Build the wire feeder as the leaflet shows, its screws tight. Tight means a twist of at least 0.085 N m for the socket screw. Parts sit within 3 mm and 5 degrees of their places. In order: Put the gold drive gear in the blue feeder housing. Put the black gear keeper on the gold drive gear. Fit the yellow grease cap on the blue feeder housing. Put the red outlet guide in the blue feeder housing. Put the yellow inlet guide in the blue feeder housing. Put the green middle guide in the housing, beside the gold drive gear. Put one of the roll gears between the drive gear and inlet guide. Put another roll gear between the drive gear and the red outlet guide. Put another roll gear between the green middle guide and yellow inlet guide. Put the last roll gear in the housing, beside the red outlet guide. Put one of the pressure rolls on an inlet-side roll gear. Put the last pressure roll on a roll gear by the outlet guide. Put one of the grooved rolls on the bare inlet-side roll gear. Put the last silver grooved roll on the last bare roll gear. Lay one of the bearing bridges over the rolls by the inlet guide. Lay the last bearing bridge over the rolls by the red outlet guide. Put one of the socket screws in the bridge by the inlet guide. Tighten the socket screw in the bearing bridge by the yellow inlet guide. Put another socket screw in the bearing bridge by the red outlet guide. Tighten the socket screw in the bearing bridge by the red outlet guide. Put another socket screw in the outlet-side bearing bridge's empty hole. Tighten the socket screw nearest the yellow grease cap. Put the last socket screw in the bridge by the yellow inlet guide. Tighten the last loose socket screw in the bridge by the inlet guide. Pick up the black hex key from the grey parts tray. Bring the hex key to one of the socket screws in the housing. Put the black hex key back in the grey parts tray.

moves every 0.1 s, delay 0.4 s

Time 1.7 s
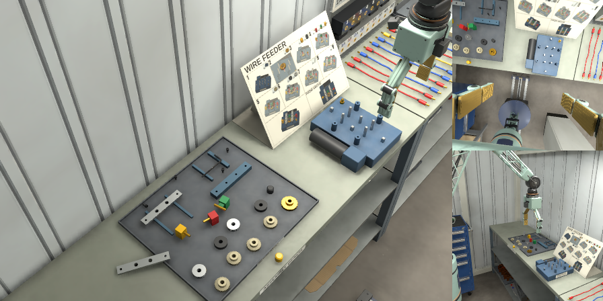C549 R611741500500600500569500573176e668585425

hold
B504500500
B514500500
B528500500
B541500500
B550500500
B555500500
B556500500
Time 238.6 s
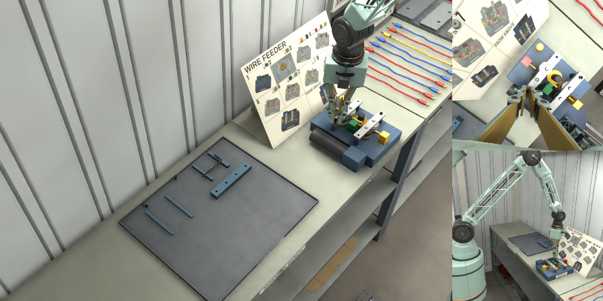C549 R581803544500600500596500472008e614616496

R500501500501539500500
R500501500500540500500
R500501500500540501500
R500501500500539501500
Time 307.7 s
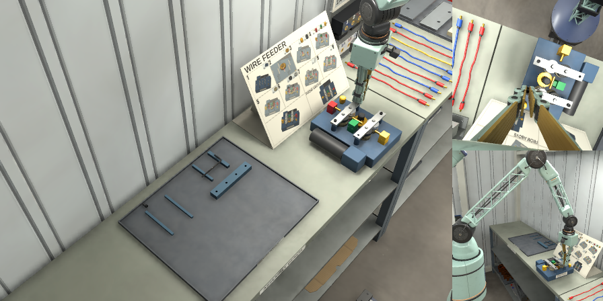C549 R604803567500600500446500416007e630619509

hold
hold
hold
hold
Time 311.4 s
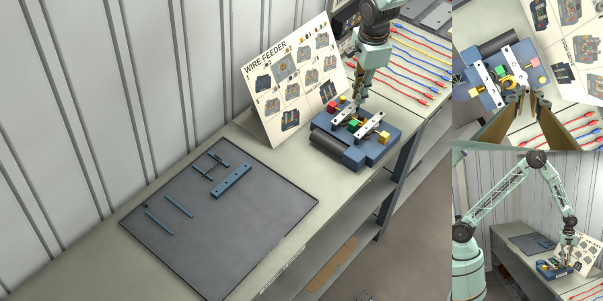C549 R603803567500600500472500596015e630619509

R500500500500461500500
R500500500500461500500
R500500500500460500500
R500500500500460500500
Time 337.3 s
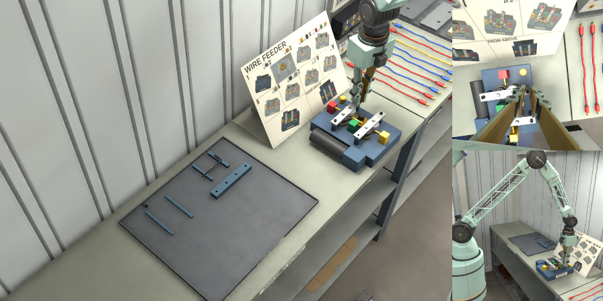C549 R604804567500600500583500556015e629620509

R500500500500461500500
R500500500500461500500
R500500500500461500500
R500500500500462500500
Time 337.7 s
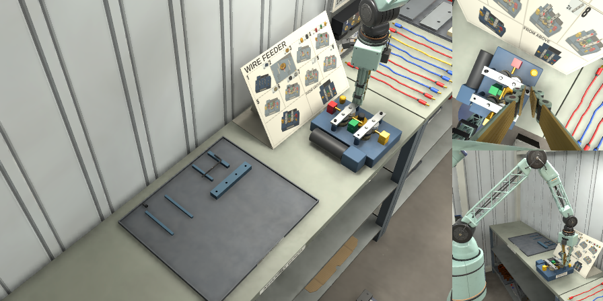C549 R604804567500600500535500594015e629620509

R500500500500461500500
R500500500500461500500
R500500500500461500500
R500500500500461500500
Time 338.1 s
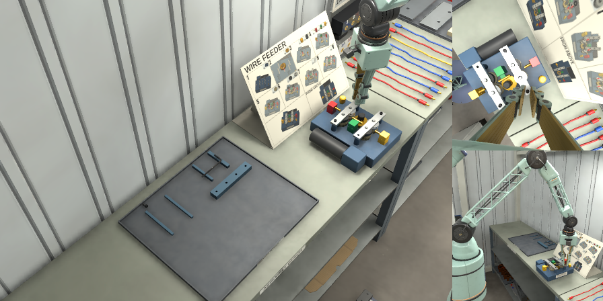C549 R604804567500600500476500597015e629620509

R500500500500461500500
R500500500500461500500
R500500500500468500485
R500500500500483500500
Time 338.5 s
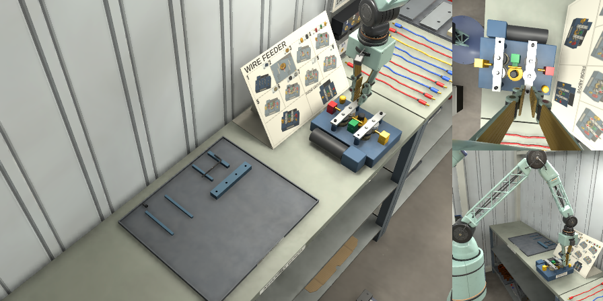C549 R604804567500600500425500566015e629620509

hold
hold
hold
hold
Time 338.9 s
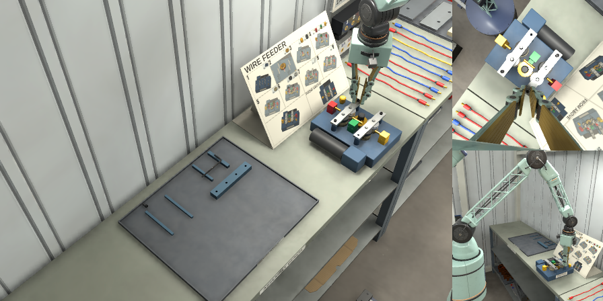C549 R604804567500600500402500520009e629620509

R500501500500517500500
R500501500500534500500
R500501500500539500500
R500501500500539500500
R500501500500539500500
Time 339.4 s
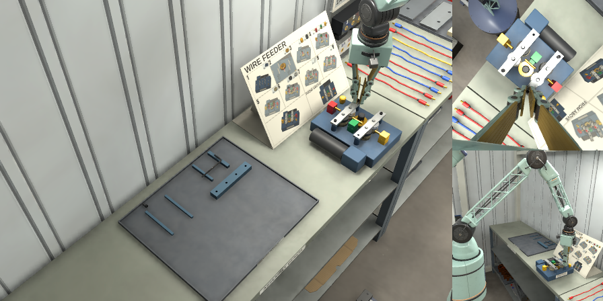C549 R604804567500600500402500519008e629620509

R500501500500539500500
R500501500500538500500
R500501500500538500500
R500501500500539500500
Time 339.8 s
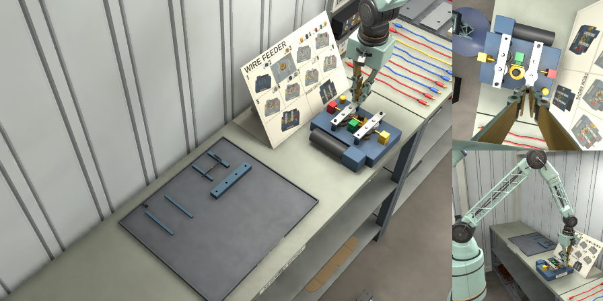C549 R604804567500600500427500568008e629620509

R500501500500539500500
R500501500501539500500
R500501500501539500500
R500501500500538500500
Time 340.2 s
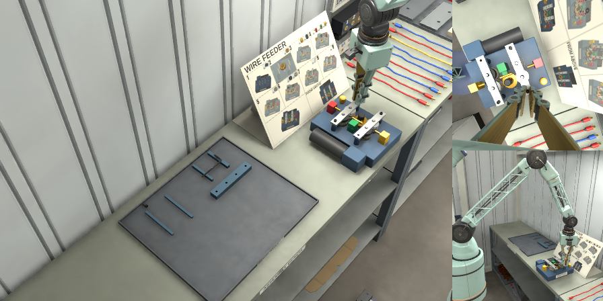C549 R604804567500600500478500598008e629620509

R500501500499538501500
R500501500500539501500
R500501500500539500500
R500500500500539500500
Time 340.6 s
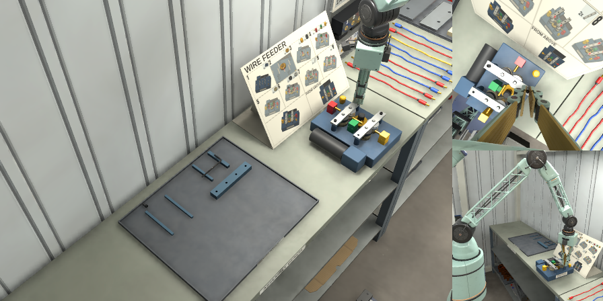C549 R604804567500600501538499593008e629620509

R500500500499539500500
R500500500500539500500
R500500500500538500500
R500500500500539500500
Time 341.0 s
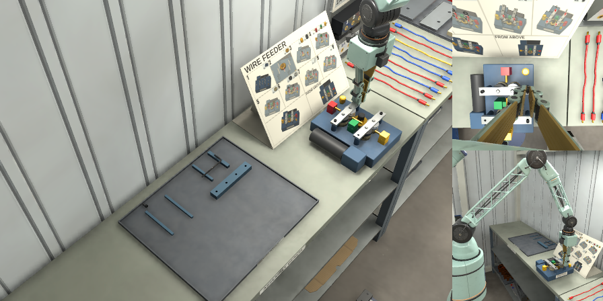C549 R604804567500600501579500561008e629620509

R500500500500539500500
R500500500500539500500
R500500500500539500500
R500500500500539501500
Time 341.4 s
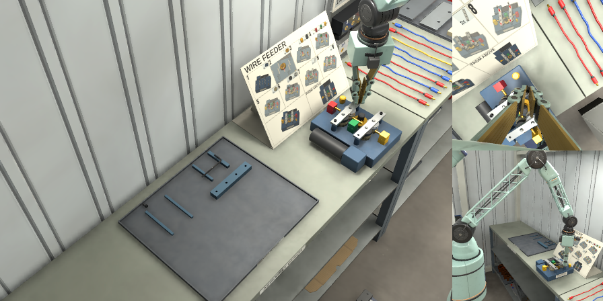C549 R604804567500600500600500499009e629620509

R500500500500539501500
R500500500500539500500
R500500500500539499500
R500500500500539499500
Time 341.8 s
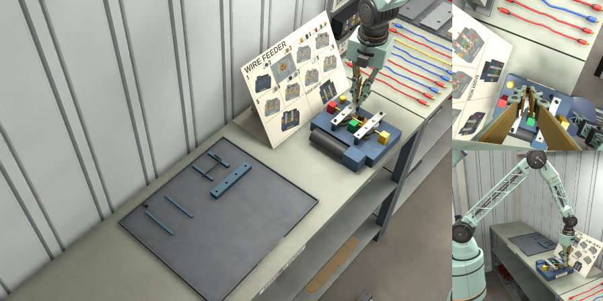C549 R603804567501600500582499442008e629620509

R500500500501540500500
R500500500500540501500
R500500500500539500500
R500500500500538500500
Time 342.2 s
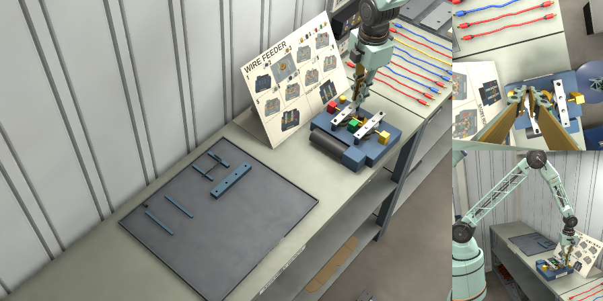C549 R603804567500600499535499406008e629620509

R500501500500531500500
R500501500500516500500
R500501500500505500500
hold
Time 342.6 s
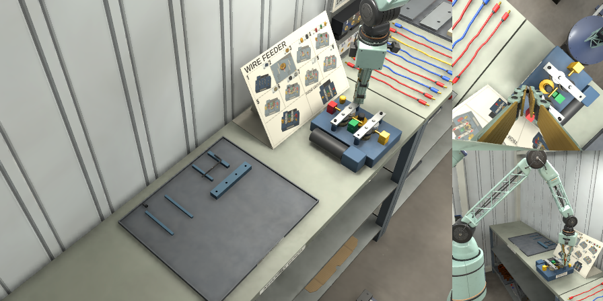C549 R604804567500600500475500403008e630620509

hold
R500501500499500500510
R500501500499500500507
hold
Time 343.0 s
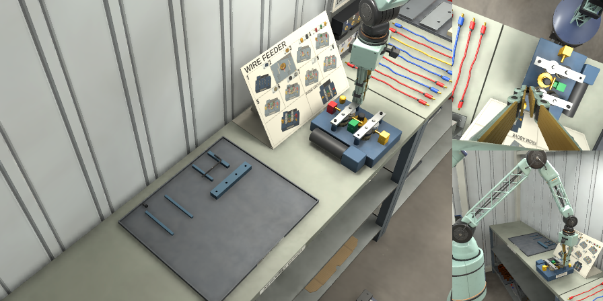C549 R603804567500600500449500414008e629620509

hold
hold
hold
R500489500
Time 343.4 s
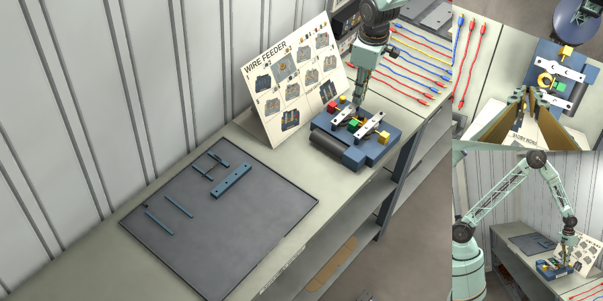C549 R604804567500600500448500414014e630620509

R498479499500499500504
R491475495500491500500
R481481491500481500500
R471491485500472499500
R464500481500465499500
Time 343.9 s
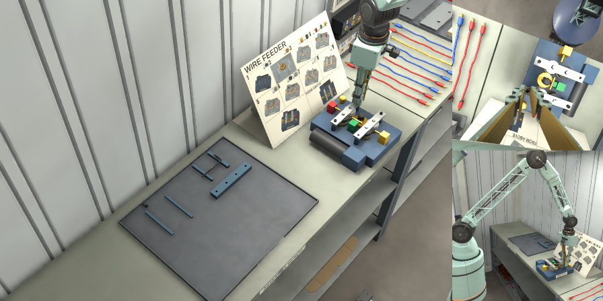C549 R603802567500600500449500414015e630619508

R461505479499462500500
R461504479499461500500
R461503480499462501500
R461504479499462501500
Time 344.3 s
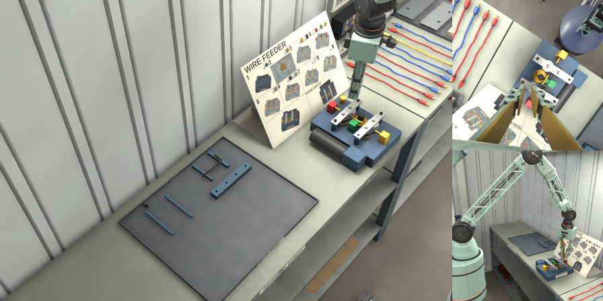C549 R596794563500600501473500404019e627614501

R462505480499462501500
R461505479499462501500
R462505479499462501500
R461504479499462502500
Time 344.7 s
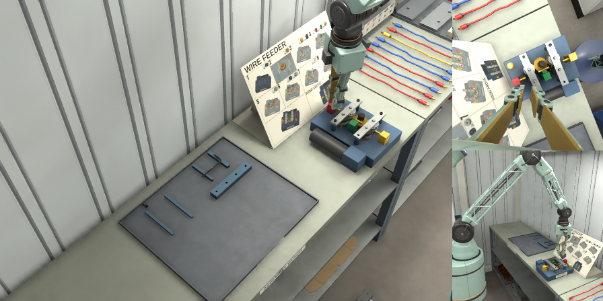C549 R579796554501600500531500405019e616615496

R461504480499462502500
R462504480500462501500
R461504479500462501500
R461504479499462501500
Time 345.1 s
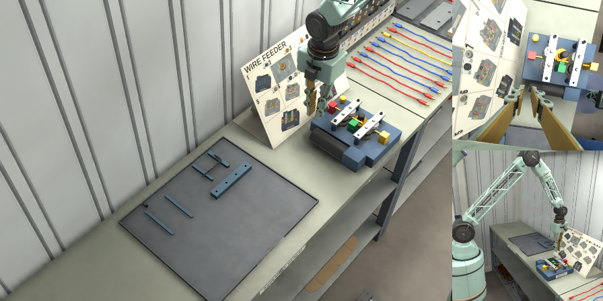C549 R562798544502600500579499439019e604617491

R461505480499462501500
R461505480499462502500
R461504479499462502500
R461504479500463502500
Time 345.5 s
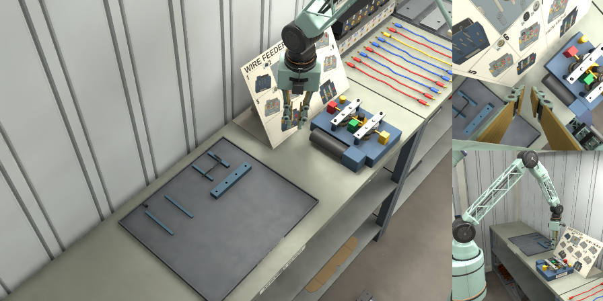C549 R545799535501600501600499494019e594620485

R459505478501472503500
R457504477503482504500
R452505476505491506500
R449506473506498508500
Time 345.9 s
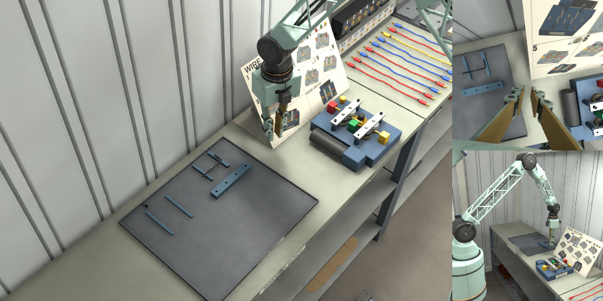C549 R528801525501600500586499551019e583624479

R448506473506501509500
R448505472506501509500
R448505473506500508500
R447504473507500509500
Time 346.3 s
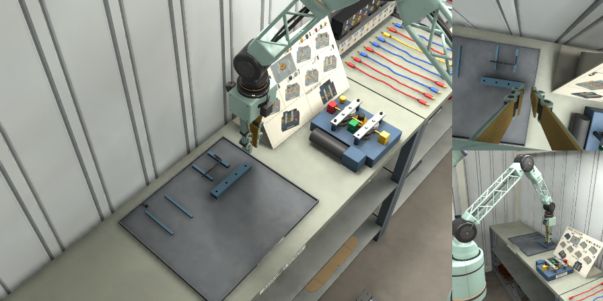C549 R509804515497600504566499575019e573627470

R447505473507501509500
R448505472506501509500
R447505472506500509500
R448505472507500509500
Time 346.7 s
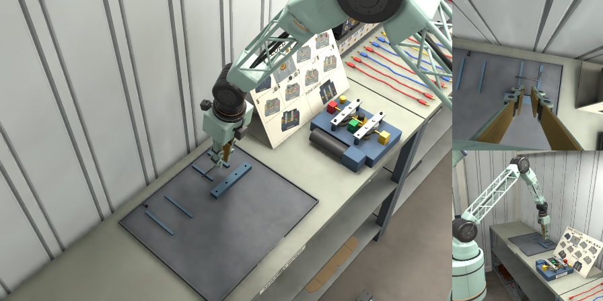C549 R486806502487598513566499575019e563631458

R447506473507500509500
R448505474506500509500
R452504477506500509500
R460504480506500508500
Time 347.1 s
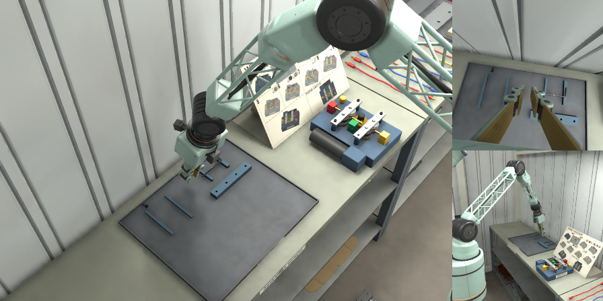C549 R463808490477595522567499575019e553637446

R473510488504500506500
R485514495
R494512500
R498505501
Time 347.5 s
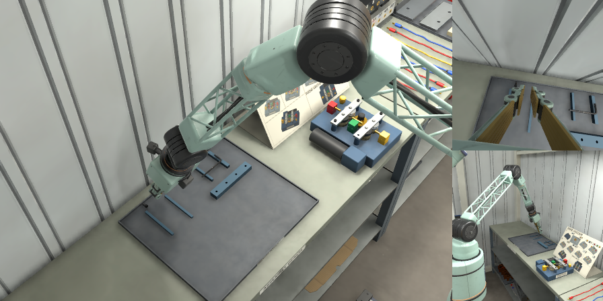C549 R444811479469590529566499575019e544645434

R500501501
R500502501
hold
hold
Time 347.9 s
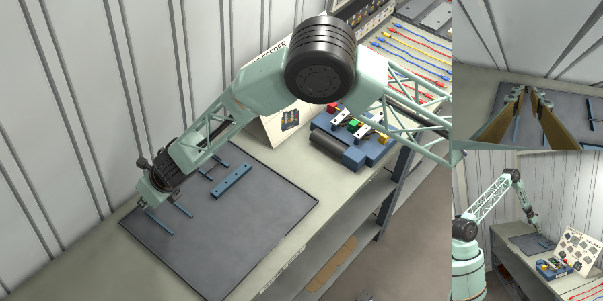C549 R434816474464587533567499575019e539652430

hold
R497507503
R495513505
R494514506500499500500
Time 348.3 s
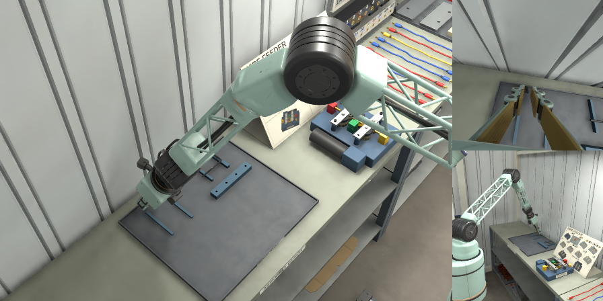C549 R434817474463587533566500575019e539652430

R495508504
R497505502500500501500
R499504501
hold
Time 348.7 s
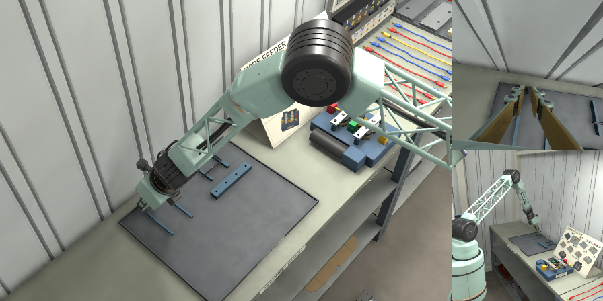C549 R433820475463587533566500575019e537655431

R499501501
hold
R500501500500500500490
R500500500500500500490
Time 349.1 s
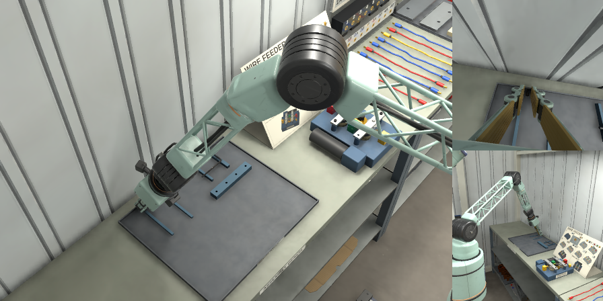C549 R432823476463587533566500575019e536657432

R500500500500500500490
R500500500500500500491
R500500500500500500495
R500500500500500500495
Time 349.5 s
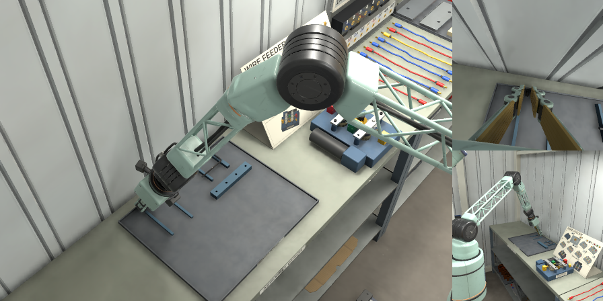C549 R432823476462587533566500575019e536658432

R500500500500500500495
hold
hold
hold
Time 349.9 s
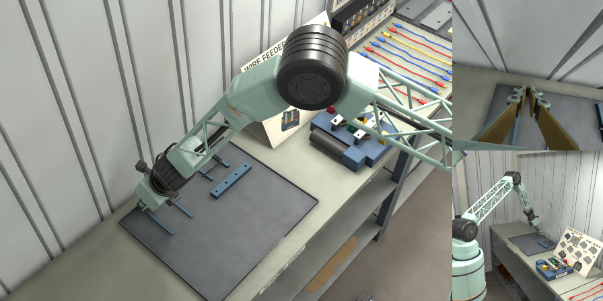C549 R432823476463587533566500575009e536658432

R500489500
R503479501500501500500
R515477503498507499500
R527483506495514498500
R541492509493521497500
R553498512492527495500
R559502513493530495500
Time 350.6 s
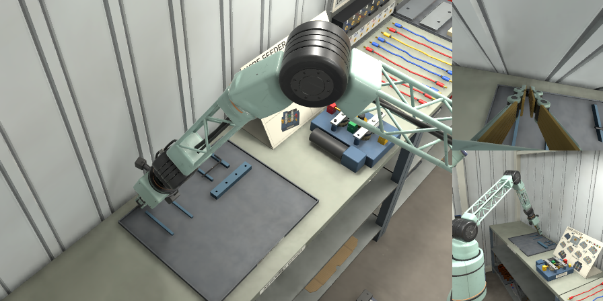C549 R432818476462586533566500575008e538654432

R561501513495532494500
R562501513497533494500
R561502513498534493500
R561501514500534493500
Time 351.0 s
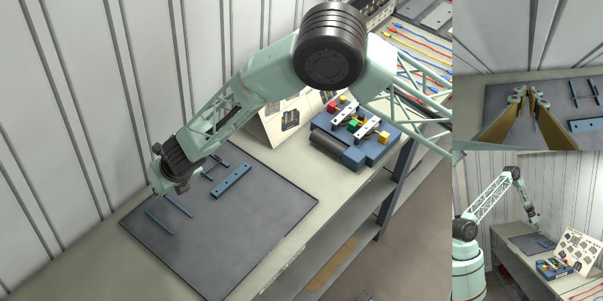C549 R448813480474590534585505552008e543646434

R560501514502533494500
R562502514504533494500
R561502513505533494500
R556502512507530494500
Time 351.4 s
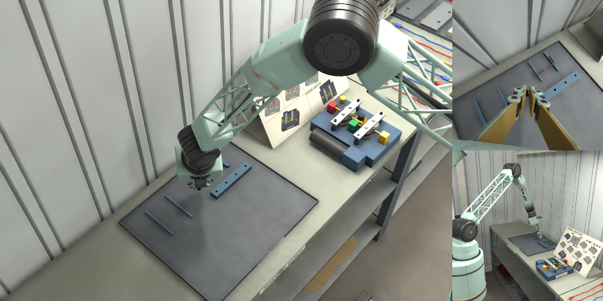C549 R475814486495593536600503506008e548641437

R550502511508527494500
R536508508506520495500
R522515505504512496500
R510519502
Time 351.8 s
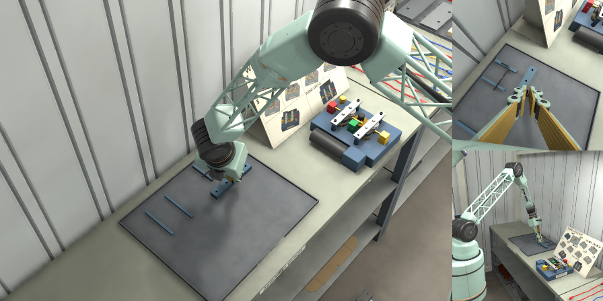C549 R501814493518591536591499458008e550639442

R503517500502501499500
R501512500
R500506500500500501510
R500503500
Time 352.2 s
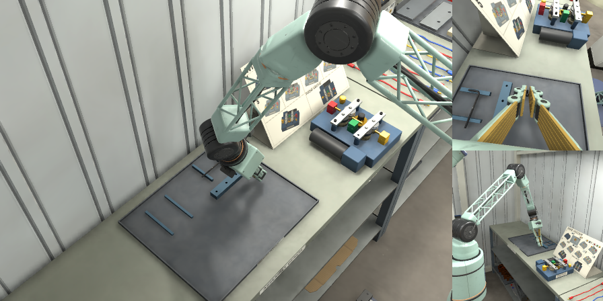C549 R517817497533587536574500433008e549643446

hold
hold
R500501500
hold
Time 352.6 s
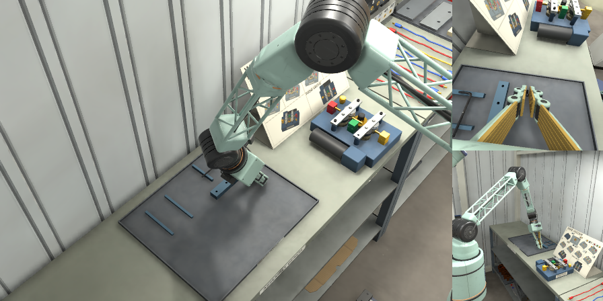C549 R518823497534586537574500432008e546648446

hold
R500490500
R500480500499500501500
R499478498494500505500
R498484498488500510500
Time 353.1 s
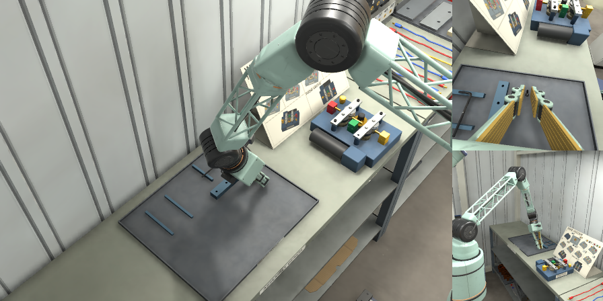C549 R518823497534587537574500432018e546647447

R498490498484500514500
R498493497482500516500
R497496498482501516500
R498497499484501515500
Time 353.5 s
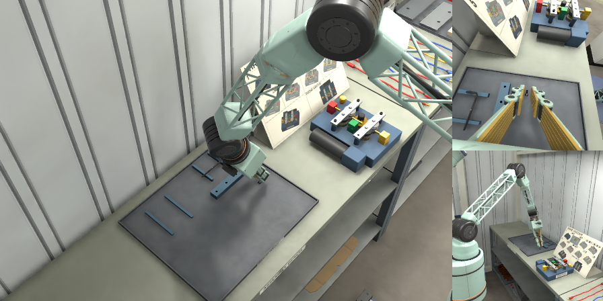C549 R518816496529590532574500433019e550641447

R498501500487500512500
R498506500492500507500
R499512500495500503500
R499511499
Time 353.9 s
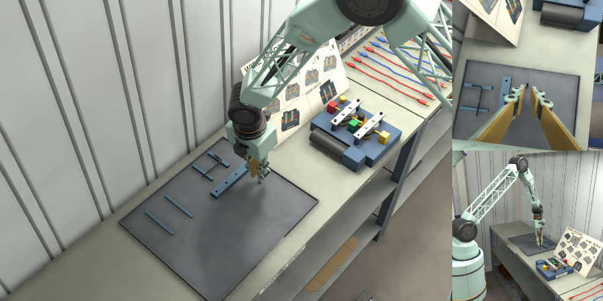C549 R517813495509599510574500432019e564630457

R500505500
R500501500500500501500
R500501500
R500501500
